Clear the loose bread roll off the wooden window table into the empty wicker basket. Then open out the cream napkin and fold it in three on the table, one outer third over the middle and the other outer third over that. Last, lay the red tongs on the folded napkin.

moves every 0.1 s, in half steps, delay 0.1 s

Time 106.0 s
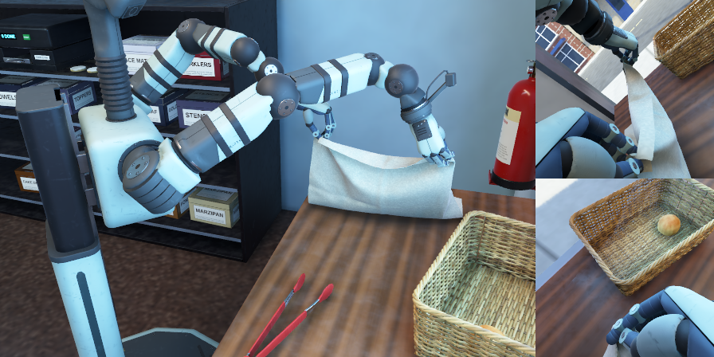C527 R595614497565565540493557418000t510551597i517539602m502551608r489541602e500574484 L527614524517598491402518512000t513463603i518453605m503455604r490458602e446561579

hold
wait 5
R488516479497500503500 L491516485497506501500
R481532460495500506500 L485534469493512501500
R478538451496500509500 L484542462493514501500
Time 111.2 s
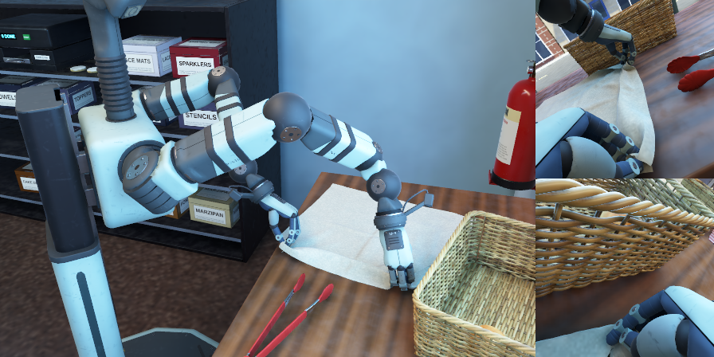C527 R566663451527596510488514402000t510551597i517539602m502551608r489541602e504576459 L502664485501592461402509519000t513463603i518453605m504455604r490458602e464590570

hold
hold
R497498503
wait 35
R498498499494502499500t504498502i500499500
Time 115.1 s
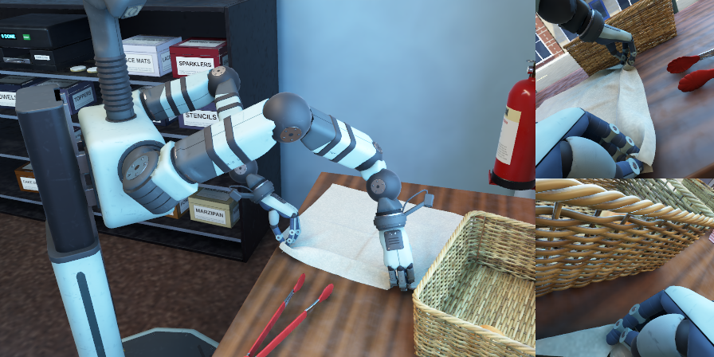C527 R566663451527596510488514402000t510551597i517539602m502551608r489541602e504576459 L502664485501592462402509519000t513463603i518453605m504455604r490458602e464590570

R497498497487502499500t503490504i500503501m501493496r500503500
R497498497487502499500t502480506i500510502m501498497r500507500
R497498497487502499500t502481507i500508503m501495497r500505500
R496498494486502498500t503474508i501514504m501498497r500506500
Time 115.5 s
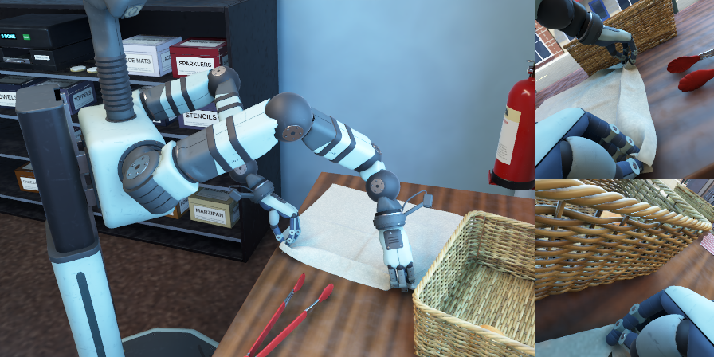C527 R566663450528596502487505401000t510549597i517537601m502552607r489546602e505577464 L502664485501592462402509519000t513463603i518453605m504455604r490458602e464590570

R496500494486502498500t504471509i501517505m501497497r500503500
R498498495486502498500t505464508i501523505m501500497r500506500
R498498495487502501500t507466508i500524507m501497498r500501500
R496500494487502501500t510461506i500530506m501500498r500504500
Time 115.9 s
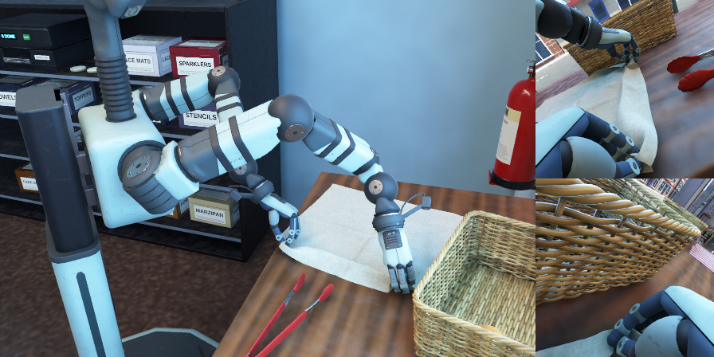C527 R566664449529595491486495401014t511525604i518551605m503551605r489551602e506580469 L502664485501592462402509519000t513463603i518453605m503455604r490458602e464590569

R496500489486504498500t505489501i499514501r500502500
R498498484482506496500t498505499i500501499m500506501r500506500
R499496478479508497500t496510499i501494499m499506501e504528539
R500498476479508497500t497505499i501497499m499508501r500507500e503530543
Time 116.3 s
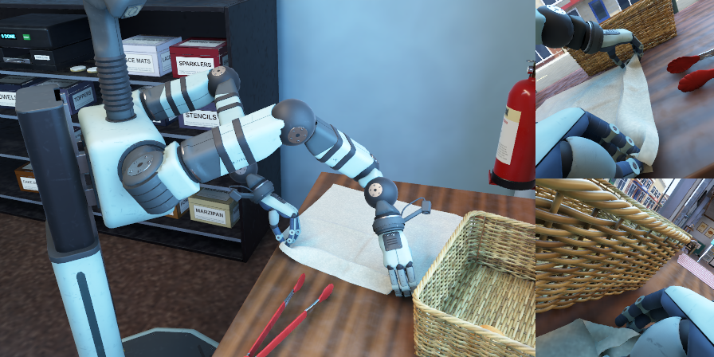C527 R566664445529593480482485403031t515515605i517563606m504554604r489556602e507583473 L502664485501592462402509519000t513463603i518453605m503455604r490458602e464590569

R498498475480508495500i500499500m500504501r500504500e503532537
R493496473485508495500t500499500i500501500m500503501r500503500e504524521
R489496471488508497500t500499500
R486498472493510497500m500501500r500501500
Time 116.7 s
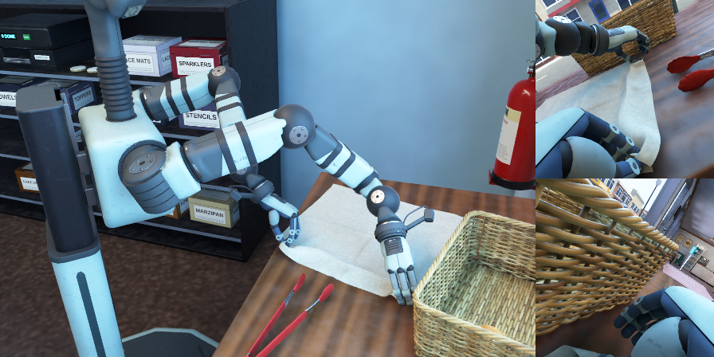C527 R566663438530589465475472407030t513518605i518561606m503560606r489561602e507589480 L502664485501592462402509519000t513463603i518453605m504455604r490458602e464590569

R484498473494510495500
R481490478497508497500e496492500
R481480489503504497500e492474499
R478464505512498499500 L497498503
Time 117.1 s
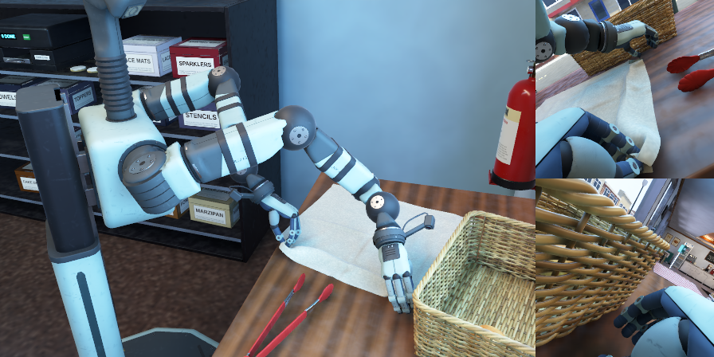C527 R563662433530587462469471409031t513518604i518561605m503561606r489561602e508588479 L502664485501592462402509519000t513463603i518453605m504455604r490458602e464590569

R475454517519494502500
R474448523523492504500
R478452521520492505500
R485470513512496503500
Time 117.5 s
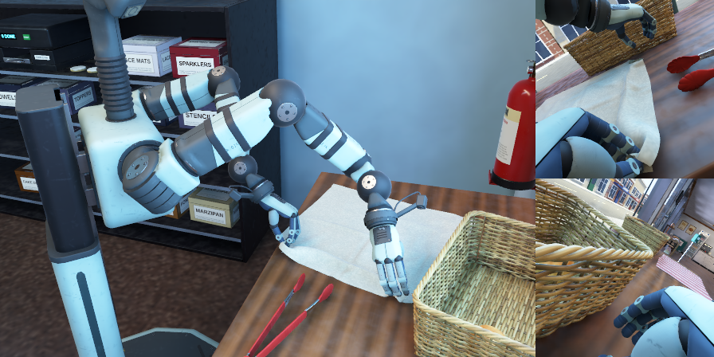C527 R558652438530592477474484405031t513518604i518561605m503561606r489561602e500570472 L502664485501592462402509519000t513463603i518453605m503455604r490458602e464590570

hold
hold
hold
hold
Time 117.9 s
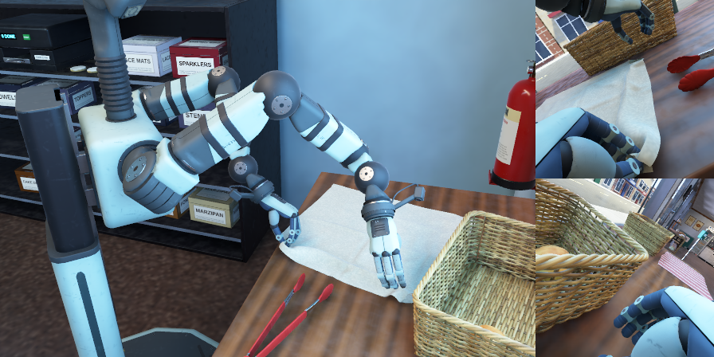C527 R558651438529593478475486404031t513518604i518561605m503561606r489561602e500569471 L502664485501592462402509519000t513463603i518453605m503455604r490458602e464590570

hold
hold
hold
R498498499
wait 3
R508508510509492504500t500501500i500499500m500499500r500499500
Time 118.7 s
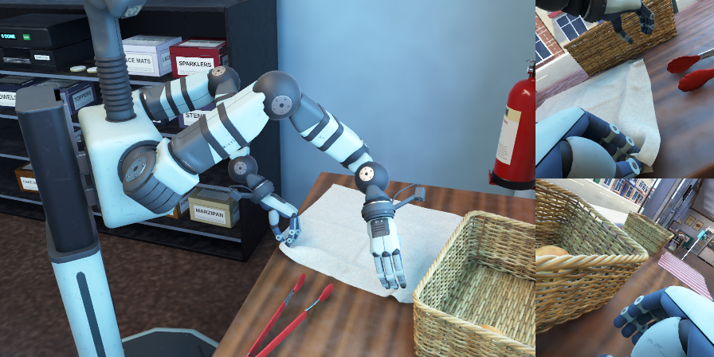C527 R558651438530593478475486404031t513518604i518561605m503561606r489561602e500569471 L502664485501592462402509519000t513463603i518453605m504455604r490458602e464590570

R520518518516484507500t500502500i500498500m500498500r500498500
R524522520518480508500t500504500r500497500
R525524518518480508500t500509498i500495499m500497499
R522524514516484509500t500501500i500499500m500499500
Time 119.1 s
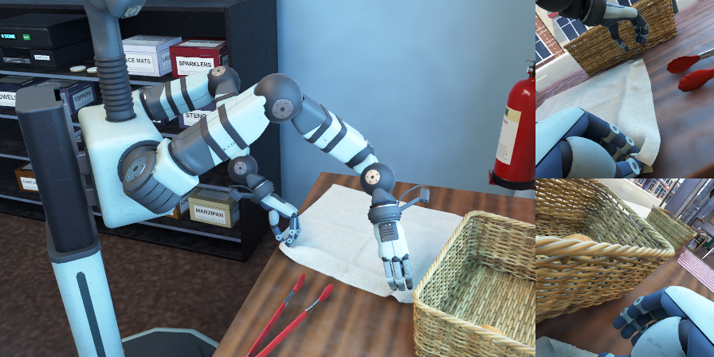C527 R563656443525597494488497401024t513522604i518558605m503559605r489559602e501570468 L502664485501592462402509519000t513463603i518453605m503455604r490458602e464590570

R519524511512486508500
R516526507510488507500
R513522506508490506500
R507512503
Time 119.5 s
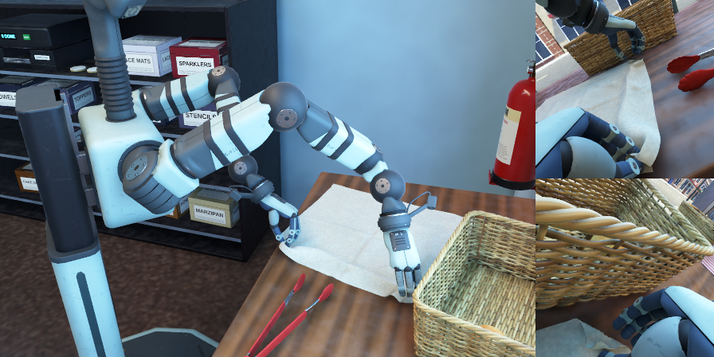C527 R567661445520598503497504400025t513521604i518558605m503558605r489558602e502573466 L502664485501592462402509519000t513463603i518453605m503455604r490458602e464590570

hold
hold
R496498500
hold
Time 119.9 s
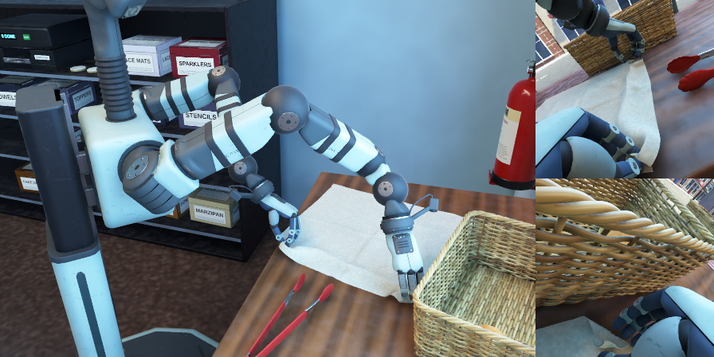C527 R568662445519598505498505400025t513521604i518558605m503558605r489558602e503574466 L502664485501592462402509519000t513463603i518453605m503455604r490458602e464590570

R497504501497500501500
R499510502497500503500
R499512502494500504500
R500510500494502504500
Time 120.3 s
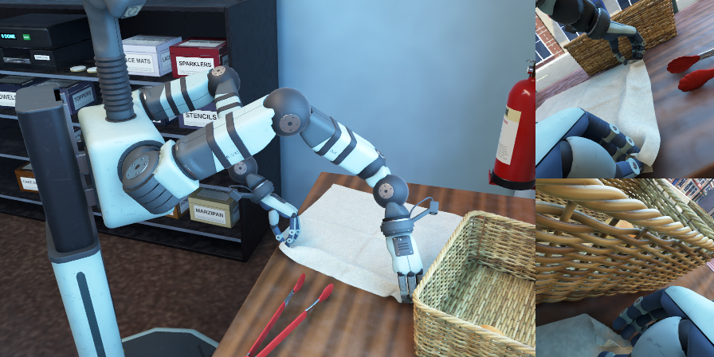C527 R568664445517599502498503400025t513521604i518558605m503558605r489558602e504577468 L502664485501592462402509519000t513463603i518453605m503455604r490458602e464590570

R500510500494502504500
R498510499497502503500
R497508501497500501500
R497506501499500502500r500501500
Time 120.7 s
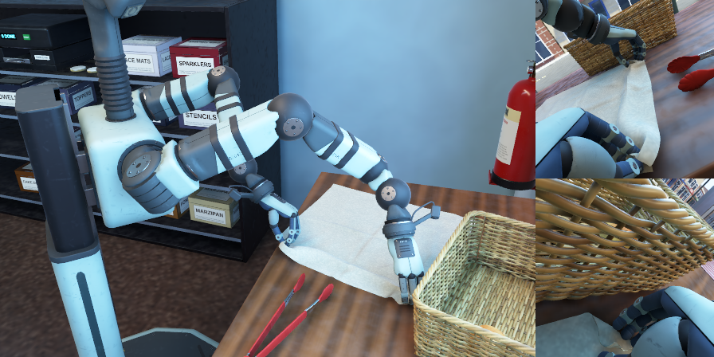C527 R568666444515599498497499400024t513521604i518558605m503557605r489558602e506580470 L502663485501592462402509519000t513463603i518453605m504455604r490458602e464590570

hold
Rm500502501
hold
Rr500501500
R497502501
R497498501t500501500i500498500m500501501r500499500
R497496501t500503500r500496500
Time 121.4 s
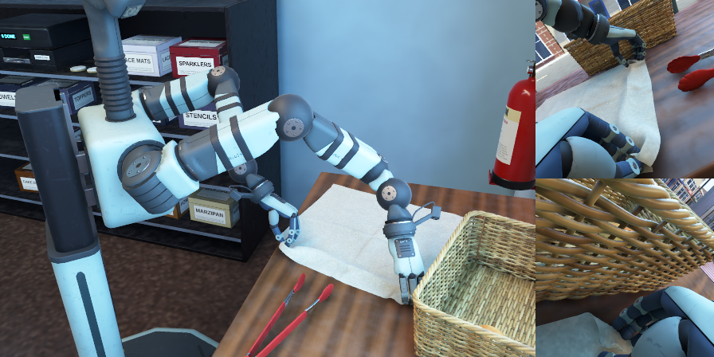C527 R568666444514599498497499400024t513521604i518558605m504557605r489558602e506580471 L502664485501592462402509519000t513463603i518453605m504455604r490458602e464590570

Rt501509498i500495499m500498500r500494500
Rt500501500i500499500m500499500r500499500
Ri500501500r500502500
Rt499497501i500500501m500499500r500501500
Rt500501500i500498500r500497500
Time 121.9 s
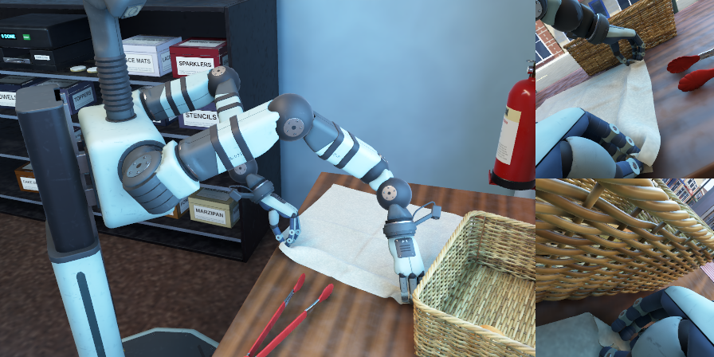C527 R568666444514599499497499400020t513524604i518556605m504556605r489556602e506580471 L502664485501592462402509519000t513463603i518453605m504455604r490458602e464590570

Rt500508498i500494499m500498500r500494500
Rt500502500i500498499r500498500
Rt500503500i500498500r500498500
Rt501511497i499493498m500497499r500497500
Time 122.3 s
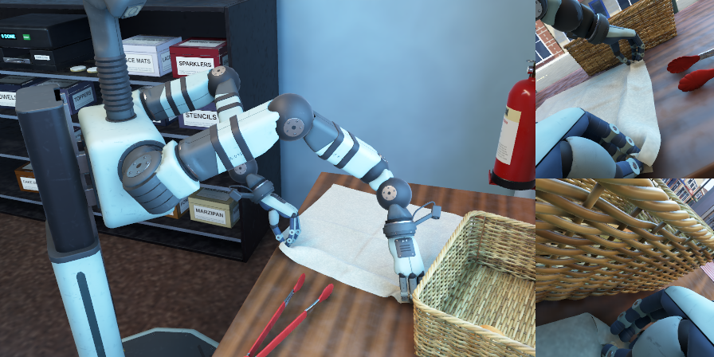C527 R568666444514599499497499400013t513527604i518552605m504554605r489552602e506580470 L502664485501592462402509519000t513463603i518453605m504455604r490458602e464590570

Rt502522491i499487495m500494497r500496500
Rt502520491i499488495m500493497r500496500
Rt501510496i500493498m500496499
Rt502503499i500494499m500499501
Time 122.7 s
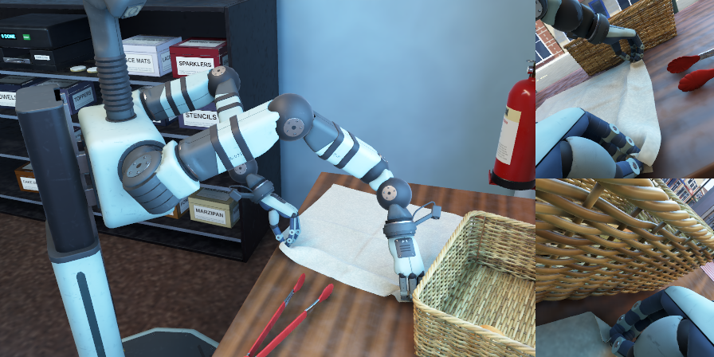C527 R568666444514599499497499400000t512541599i517546603m504548602r489548602e506580470 L502664485501592462402509519000t513463603i518453605m504455604r490458602e464590570

Rt502499501i500496499r500498500
R497498501t502497501i500497499m500500501r500497500
Rt501496502i500498500m500501501
Rt501495503i500499500
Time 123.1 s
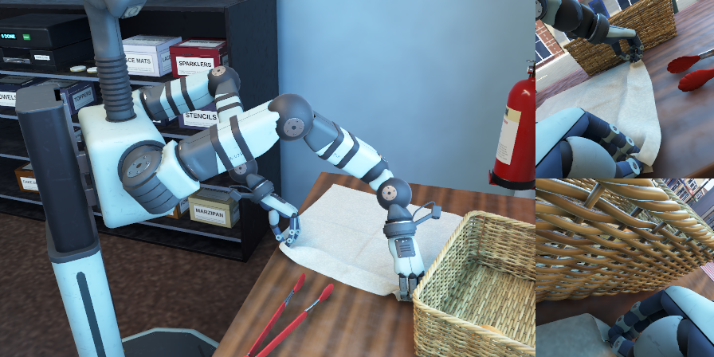C527 R568666445514599499497499400000t512538601i518545604m504549604r489545602e506580471 L502664485501592462402509519000t513463603i518453605m504455604r490458602e464590570

Rt501495503i500500501m500501501
Rt501496502
Rr500499500
Rr500498500
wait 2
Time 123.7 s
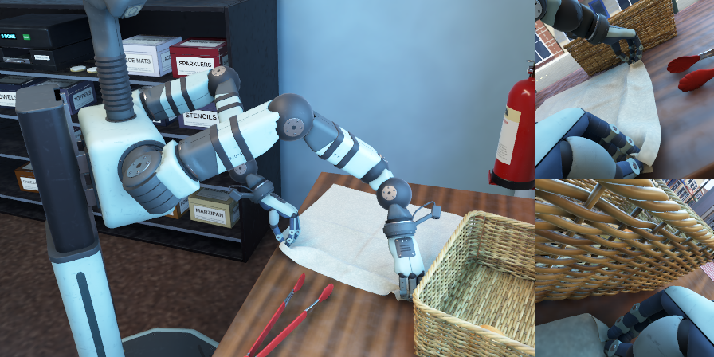C527 R568666445514599499497499400002t512532604i518545605m504549605r489542602e506580471 L502664485501592462402509519000t513463603i518453605m503455604r490458602e464590570

Rt500499500
Ri500501500
Rt500498500i500502500r500503500
Rt500502501i500497501m500497501r500496500
Rm500496501
Rt500504500i500494499m500495500
Rt500506500i500494498m500495500
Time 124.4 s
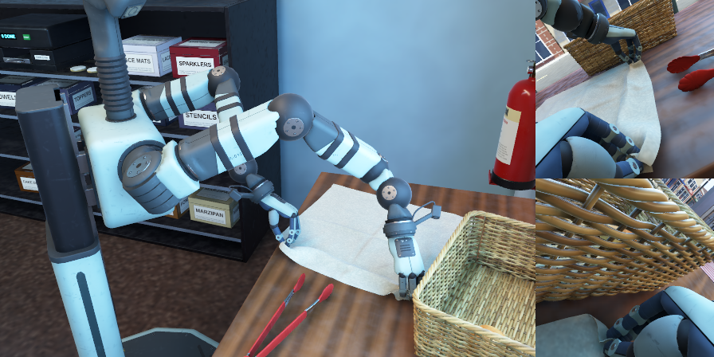C527 R568665444514599499497499400000t512533605i518543606m504545605r489539602e506580471 L502664485501592462402509519000t513463603i518453605m504455604r490458602e464590570

Rm500495500
Rt501507500m500495500
Rt501507499i499500500m500499500
Rt501511497i499496499m500497499
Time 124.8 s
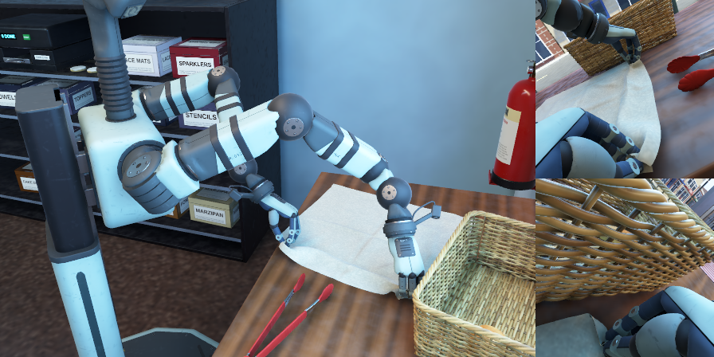C527 R568665444514599499497499400000t512534606i518542605m503542606r489538602e506580471 L502664485501592462402509519000t513463603i518453605m503455604r490458602e464590570

Rt502516495i499492497m500495498
Rt502517494i499490496m500495497
R496496500500500496500t502517494m501495497
R495490498500504491500
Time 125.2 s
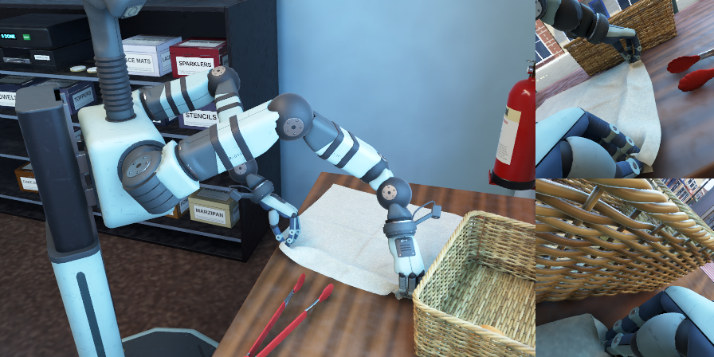C527 R568665445515599499497499400000t511536605i518542606m503542606r489538602e505579470 L502664485501592462402509519000t513463603i518453605m503455604r490458602e464590570

R492480494499506487500
R489474491499508482500
R489472491498508479500
R489474491497508481500
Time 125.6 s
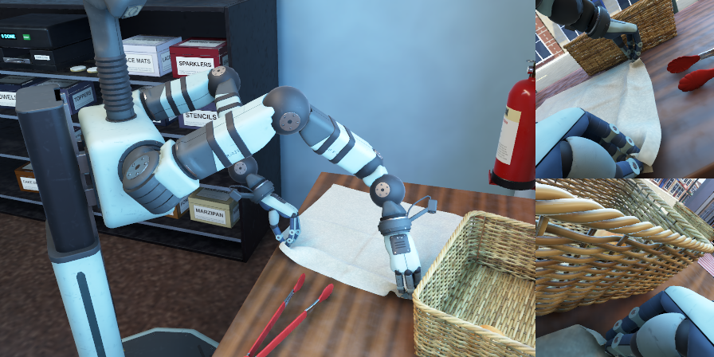C527 R567661443525597498492500400000t512536605i518542606m504542606r489538602e504575468 L502664485501592462402509519000t513463603i518453605m503455604r490458602e464590570

R491474491497508481500
R491474491497510481500
R492480494498508484500
R495490498
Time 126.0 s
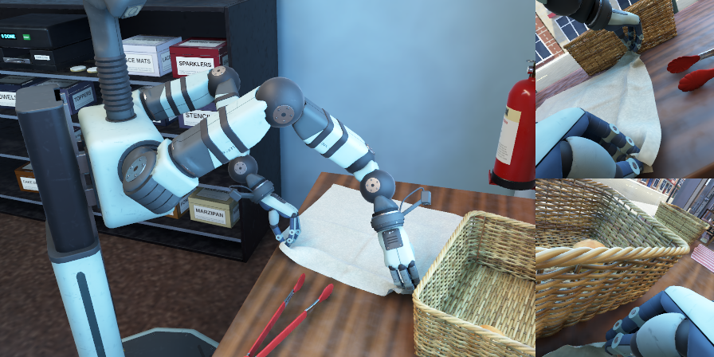C527 R566656441540592494485500401000t511536605i518542606m504542606r489538602e500570464 L502664485501592462402509519000t513463603i518453605m503455604r490458602e464590570

hold
hold
hold
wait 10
R492486494502504490500 L491484496496504500500
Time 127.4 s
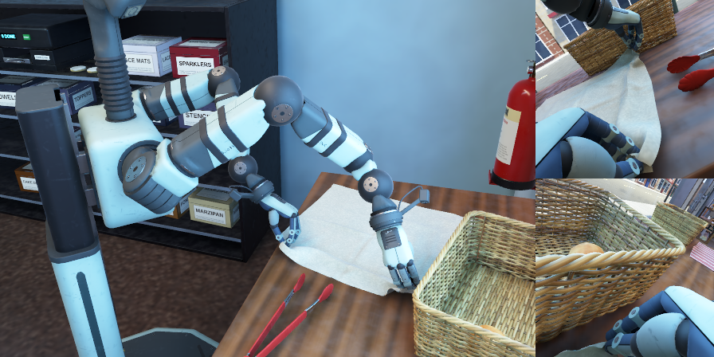C527 R566656440540591494485500401000t512536605i518542605m504542606r489538602e500569464 L502664485501592462402509519000t513463603i518453605m503455604r490458602e464590570

R487474485505508480500 L485468493493508501500
R486468483505510478500 L484460493490510502500e495496526
R485468484505510478500 L483460494490512502500e496502529
R490468489505510480500 L487462499488512503500e492496532
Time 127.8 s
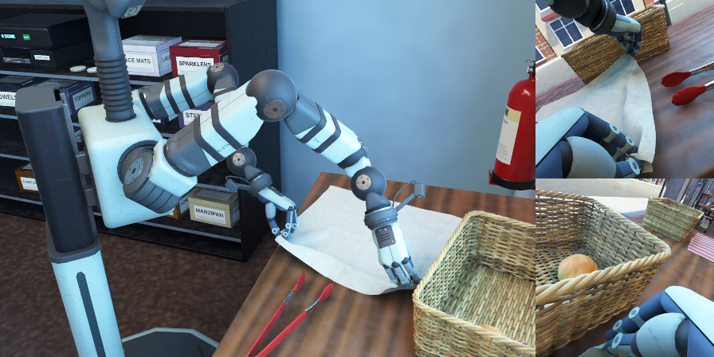C527 R564650437553585494478507403000t511536605i518542605m504542606r489538602e496564458 L499656484497590456404509525000t513463603i518453605m503455604r490458602e463589575

R493468492504510482500 L489462500488512503500e491498533
R493468492504512482500 L488460501488512503500
R492470494504510482500 L490464502488512503500
R495480498503506488500 L492476503492508503500
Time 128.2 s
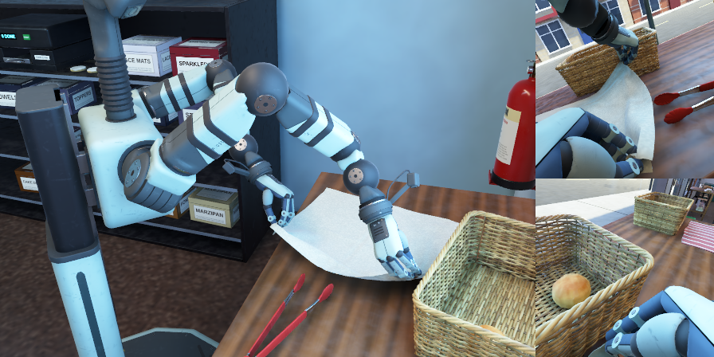C527 R563644435562578492473512405000t511536605i518542605m504542606r489538602e493561456 L498649483491586449406509532000t513463603i518453605m503455604r490458602e461588580

hold
hold
hold
hold
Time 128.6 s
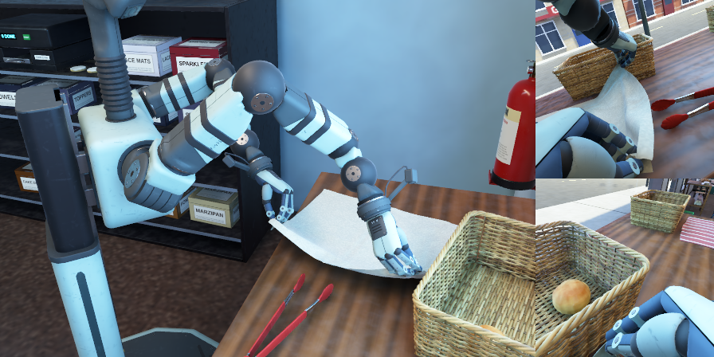C527 R563642435565576492471514405000t511536605i518542605m504542606r489538602e492560454 L497647484489584447406509534000t513463603i518453605m503455604r490458602e460588582

hold
L497498501
hold
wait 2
R509486524505504498500 L507496519493504501500
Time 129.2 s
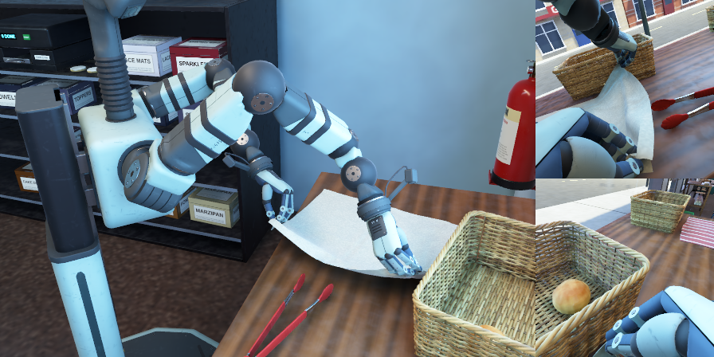C527 R563642435565576492471514405000t511536605i518542605m504542606r489538602e492560455 L497647484489584447406509534000t513463603i518453605m503455604r490458602e460588582

R522476547510508493500 L516492538487508505500
R528476559512510492500 L523492550483510508500
R531482558512510492500 L522494547481512507500
R533490552513510491500 L524498544481512507500
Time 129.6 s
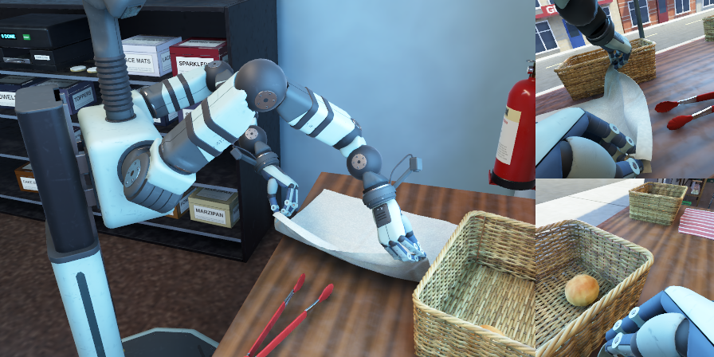C527 R568639443567574493468521408000t511536605i518542605m504542606r489538602e493560459 L500646490483579442408508538000t513463603i518453605m503455604r490458602e458592591

R532498550513510491500 L525504542481510509500
R531510547512510492500 L524510539483510508500
R533518548512508492500 L522516539484510506500
R532524545512508492500 L521518536486508507500
